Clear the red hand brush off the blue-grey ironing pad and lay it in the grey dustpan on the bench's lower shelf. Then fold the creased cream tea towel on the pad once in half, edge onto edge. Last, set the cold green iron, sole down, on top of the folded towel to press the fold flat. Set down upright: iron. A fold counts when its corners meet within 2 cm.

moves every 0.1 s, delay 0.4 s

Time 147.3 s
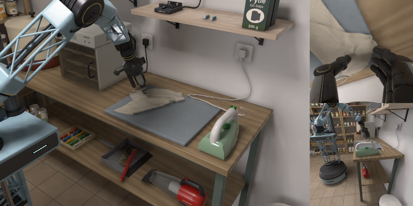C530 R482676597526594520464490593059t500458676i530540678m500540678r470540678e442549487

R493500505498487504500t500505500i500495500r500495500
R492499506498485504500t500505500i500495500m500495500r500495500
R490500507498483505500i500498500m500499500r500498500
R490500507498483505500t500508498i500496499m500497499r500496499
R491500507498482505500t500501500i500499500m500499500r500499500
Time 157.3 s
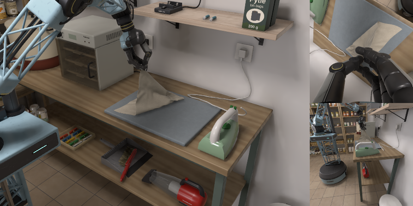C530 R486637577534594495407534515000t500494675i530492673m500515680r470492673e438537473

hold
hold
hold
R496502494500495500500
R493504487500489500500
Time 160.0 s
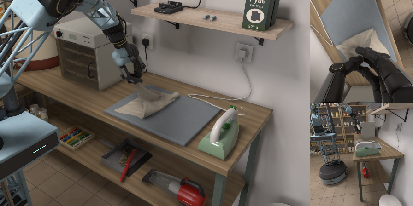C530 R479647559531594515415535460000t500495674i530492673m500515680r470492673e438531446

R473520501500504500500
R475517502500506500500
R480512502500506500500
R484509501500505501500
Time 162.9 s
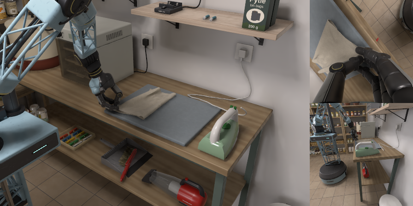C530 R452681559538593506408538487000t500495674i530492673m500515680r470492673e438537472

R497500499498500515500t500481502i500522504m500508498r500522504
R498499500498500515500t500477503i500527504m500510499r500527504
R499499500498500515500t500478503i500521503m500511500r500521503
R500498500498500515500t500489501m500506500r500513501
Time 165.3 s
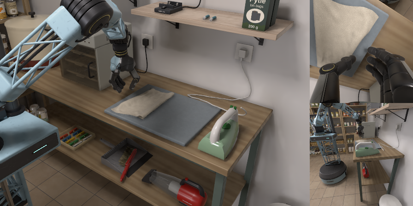C530 R466669586507599514404503528031t500472676i530525678m500526678r470525678e451550470

R520500530506511497500e498511520
R516501524505509497500e498508516
R511500519505507498500e497505513
R506499510e498502507
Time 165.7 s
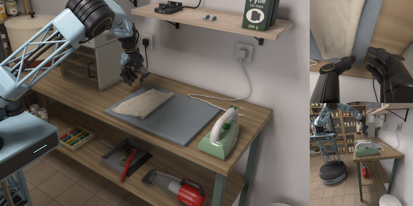C530 R478669604514597522413501549031t500472676i530525678m500526678r470525678e451556482

R502500503501501499500e499501502
hold
hold
R507501490499501498500
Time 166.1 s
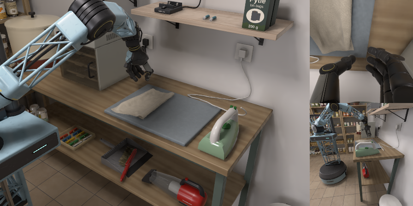C530 R484669613519595526420500560031t500472676i530525678m500526678r470525678e450560489

R515502480498501497500
R522502470497502496500
R527502465496502495500
R529503463496503494500
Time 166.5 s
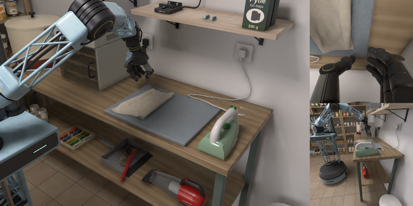C530 R484669614520595526420500560031t500472676i530525678m500526678r470525678e450560490

R529503462496503494500
R527503464496502494500
R524505467496502495500e501495489
R519510474497502496500e503500492
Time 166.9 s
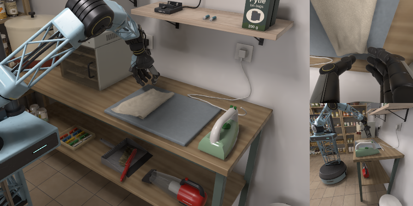C530 R494670601526594521422508562031t500472676i530525678m500526678r470525678e450556485

R515515480e504503497
R510517487498501499500e504505500
R505515492499500499500
R502510496
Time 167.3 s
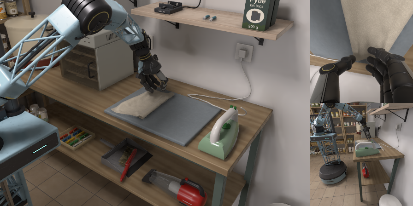C530 R505672586534593515425517564031t500472676i530525678m500526678r470525678e449552480

hold
hold
hold
hold
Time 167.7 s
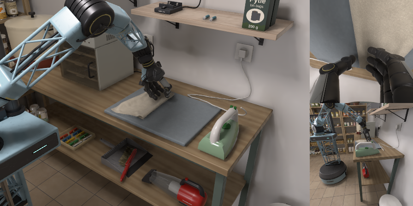C530 R509679581536592513426520564031t500472676i530525678m500526678r470525678e451554479

R500500500
R500501500
hold
R500501500
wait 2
R500500500
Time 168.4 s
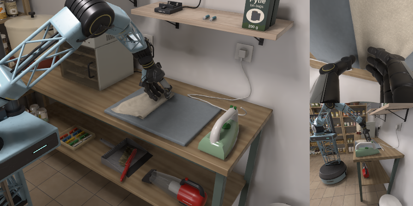C530 R509679581536592513426520564031t500472676i530525678m500526678r470525678e451554479

hold
hold
R501500499
R503501498
R505501496
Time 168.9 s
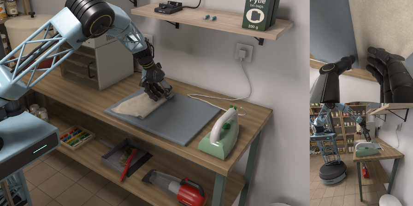C530 R509680581536592513426520564031t500472676i530525678m500526678r470525678e451555479

R506502496
R507501495
R506501495
R506501495
R505500496i500500501
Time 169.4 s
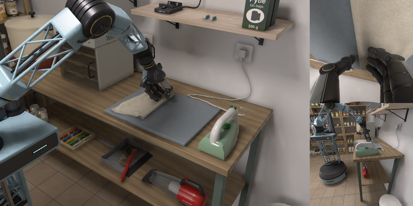C530 R510680581536592513426520564031t500472676i530526678m500526678r470525678e452555479

R506500496
R505501496
R504501497
hold
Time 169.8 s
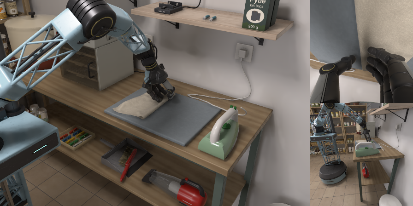C530 R513680579536592513426520564031t500472676i530526678m500526678r470525678e452555477

hold
R501501499
hold
hold
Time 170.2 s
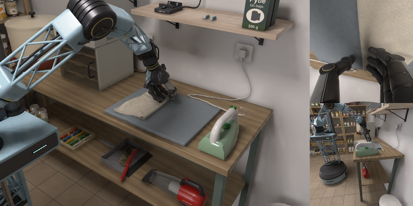C530 R515680578535593513426519564031t500472676i530526678m500526678r470525678e453556476

R498490501i500499500
R493481506
R484480519
R476488531
R472495539
R471496539
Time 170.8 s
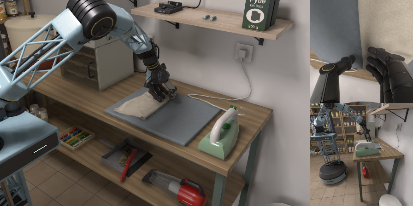C530 R514678578536593513426519564031t500472676i530526678m500526678r470525678e453555476

R472496536e492507526
R475497534
R479499529
R481498525
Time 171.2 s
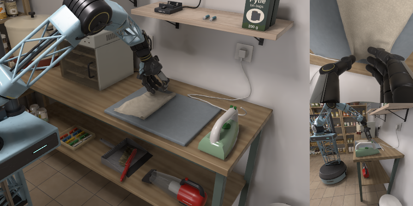C530 R505673591536592513426520564031t500472676i530525678m500526678r470525678e449554483

R485498519
R489498515
R493499509
hold
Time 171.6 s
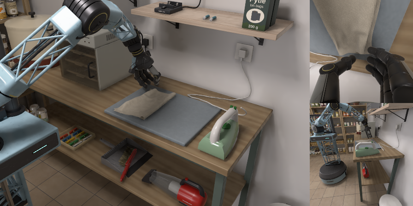C530 R495672604536592513426520564031t500472676i530525678m500526678r470525678e445556493

hold
hold
R508506495
R516512490
